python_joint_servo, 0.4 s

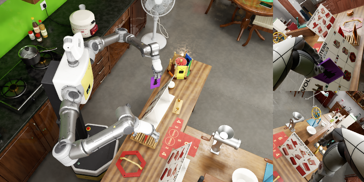R joints 70 96 -41 101 -88 79 -153, 559 -400 643, 0 0 -100, 100 0 0, 104, tips 9 -10 133, 25 112 135, 6 113 135, -11 113 131. L joints 32 63 -26 120 84 -67 -13, 576 262 361, 1 -4 -100, -46 88 -4, 0, tips 17 -43 134, 26 -59 136, 6 -59 135, -11 -47 60. Torso joints 933. Base. Camera 585 -1044 1898, -7 60 -80, 99 13 1
right.servo_j([1.224, 1.670, -0.724, 1.760, -1.540, 1.378, -2.672])
right.gripper.move(0.104)
right.move_thumb(0.009, -0.010, 0.133)
right.move_index(0.025, 0.112, 0.135)
right.move_middle(0.006, 0.113, 0.135)
right.move_ring(-0.011, 0.113, 0.131)
left.servo_j([0.555, 1.106, -0.459, 2.090, 1.461, -1.163, -0.235])
left.gripper.move(0.000)
left.move_thumb(0.017, -0.043, 0.134)
left.move_index(0.026, -0.059, 0.136)
left.move_middle(0.006, -0.059, 0.135)
left.move_ring(-0.011, -0.047, 0.060)
torso.move(0.933)
base.move(0.000, 0.000, 0.000)

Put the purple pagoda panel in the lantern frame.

right.servo_j([1.225, 1.669, -0.724, 1.760, -1.540, 1.379, -2.672])
right.move_middle(0.007, 0.113, 0.135)
left.servo_j([0.593, 1.166, -0.380, 1.774, 1.797, -1.325, -0.771])
left.move_thumb(0.017, -0.060, 0.127)
left.move_index(0.024, -0.049, 0.132)
left.move_middle(0.006, -0.051, 0.131)
